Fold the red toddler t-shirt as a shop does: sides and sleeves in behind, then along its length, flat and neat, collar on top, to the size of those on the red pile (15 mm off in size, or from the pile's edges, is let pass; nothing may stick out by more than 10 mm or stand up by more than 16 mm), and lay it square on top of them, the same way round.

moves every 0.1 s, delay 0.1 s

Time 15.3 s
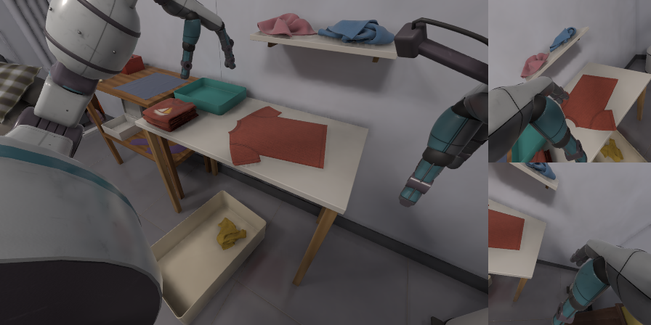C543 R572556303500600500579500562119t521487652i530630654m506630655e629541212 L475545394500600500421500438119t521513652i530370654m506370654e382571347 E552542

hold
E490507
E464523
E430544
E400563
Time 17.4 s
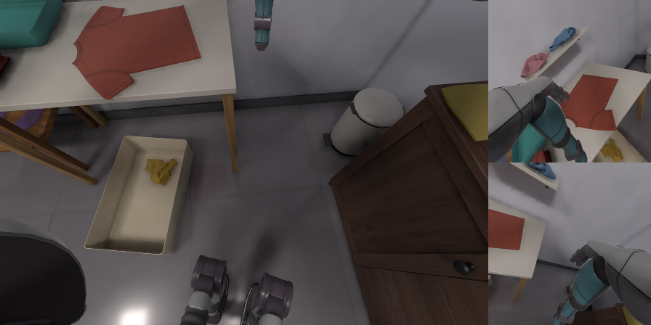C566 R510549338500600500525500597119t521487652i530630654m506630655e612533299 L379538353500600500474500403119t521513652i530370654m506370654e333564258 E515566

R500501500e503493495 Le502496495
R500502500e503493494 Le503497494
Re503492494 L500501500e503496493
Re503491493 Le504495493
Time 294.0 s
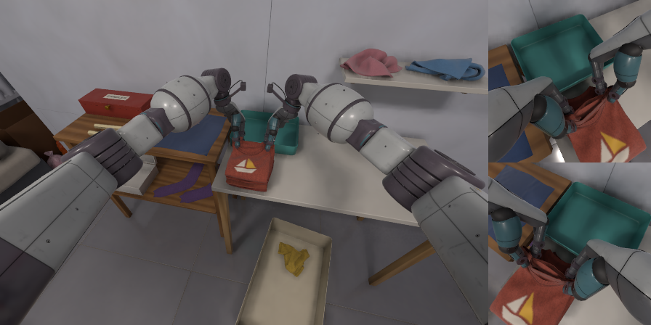C546 R522635402467572439495563577002t521542654i530564655m506566655e591579310 L494636406511572432470437428000t521459654i530438655m506438654e423580326 E506546

hold
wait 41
Rt502517495i499490496m500496497 L500499501t502483495i499508497m500503498
R501499501t501507497i499501499m500504499 Lt501492498i499497500m500494500
R501498501t501498499i500513501m500511500 L501499501t501501499i499486500m500486500
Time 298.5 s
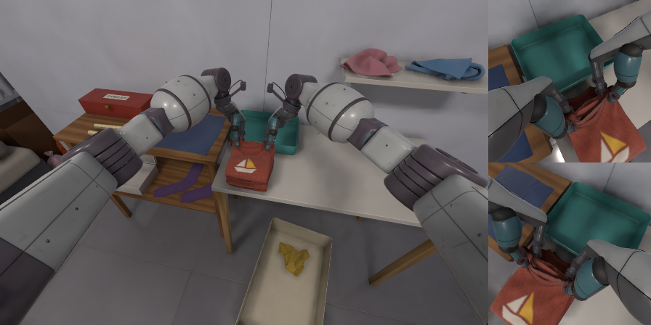C546 R522635402467572439495563577002t521542654i530564655m505566655e591578310 L494635407511572432470437428001t521459654i530438655m506438654e423580326 E506546

R500498502t500494499i500516500m501512500 L501499502t501504499i500483500m500486500
R500499504t500492500i500515499m501510500 L501498504t500506499i500487498m500488500
R501499506t500495500i500506499m500504500 L501498506i500490499m500494500
R502499509i500500499 L501499509t500501500i500497500
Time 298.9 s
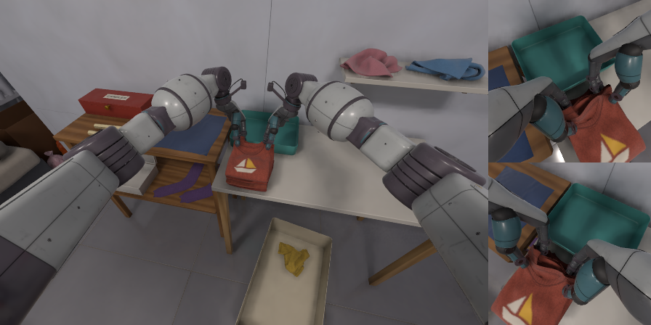C546 R522635403467572439495563577023t521537653i530581655m506579655e590578311 L494635408511572432470437428021t521463653i530422654m506422654e424579327 E506546

R503500511 L502500511
R503500512t500501500 L503500512i500501500
R502500512 L503501513i500501500
R502500513 L502499514
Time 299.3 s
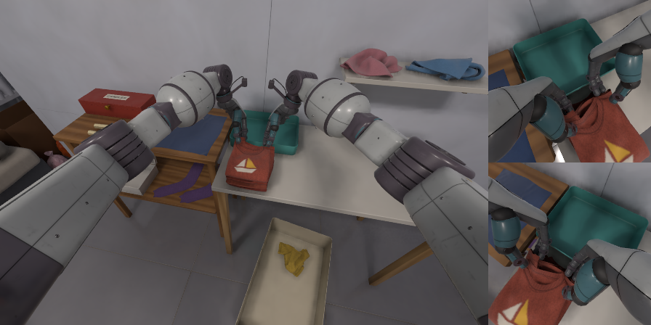C546 R523634407467572439495564577023t521537653i530580654m506579655e586576313 L495635412511572431470437429023t521463653i530420654m506420654e430577329 E506546

R502499513 L503498513
R502497512 L503497512
R503495510 L502496511
R502492508 L502492509
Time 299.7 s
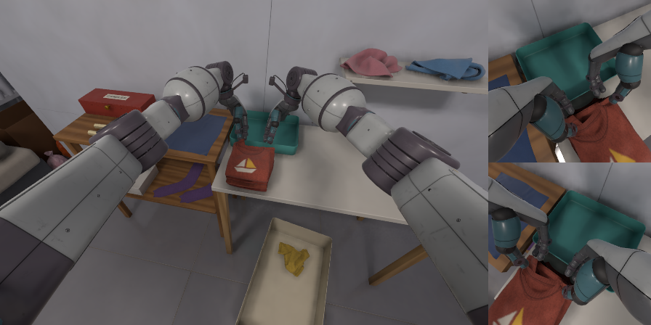C546 R524634413467572439495564577022t521537653i530580654m506579655e579573316 L496634418511572431470437429022t522463653i530420654m506420654e439572331 E506546

R502489507 L501490507
R500485506 L501485505
R500485504 L501484503
R500490501 L500490501
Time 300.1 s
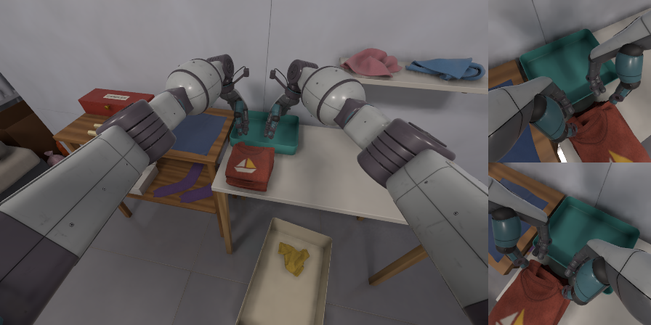C546 R525629415467572439495563577022t521537653i530580654m506579655e576569318 L497629420511572432470437429022t522463653i530420654m506420654e444567332 E506546

L500496501
R501500500
hold
Rt500501500m500498500 Lt500499500i500501500m500501500
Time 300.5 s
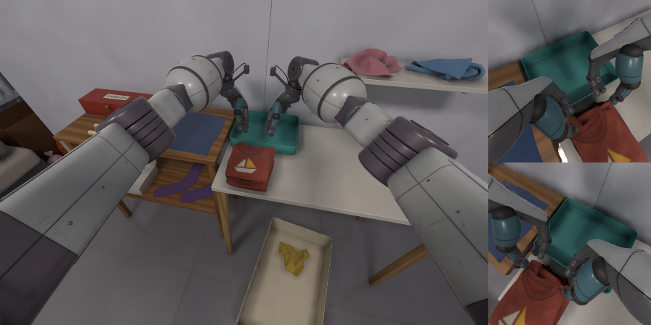C546 R525627415467572439495563577022t521537653i530580654m506579655e576568318 L497627421511572432470437428022t522463653i530421654m506420654e444566333 E506546

R499498498502499500500t500504500i500496500m500495500 L499498498502500500500t500496500i500504500m500505500
R498497496505499499500t500504500m500495500 L499496495504501500500t500496500i500504500
R498496493507499498500t500504500i500496500m500494500 L498496493506502499500t500496500i500505500m500505500
R498496491507499498500t500504500i500496500m500495500e529506489 L499496491507503498500t500496500i500505500m500505500
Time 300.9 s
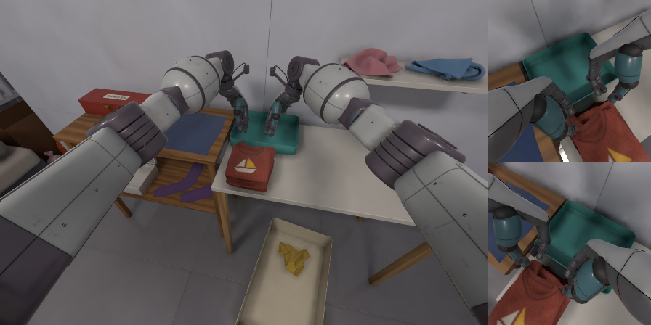C546 R525626415469575442495560580014t522541653i530576654m506575655e580569317 L496626419510575435470440426015t522460653i530424654m506425654e439568332 E506546

R498496490508499499500t500504500i500496500 L498496490509503498500t500496500i500505500m500504500e462513492
R498496489509499499500i500496500 L498496489509503498500t500499500i500501500m499500500
R497497488511498498500i500499500m500499500 L497496489510503498500t500497499i500502499m500501499
R497498488511498498500t500506498i500497499m500498499 L497497488510503497500t499500500i500501500m500501500
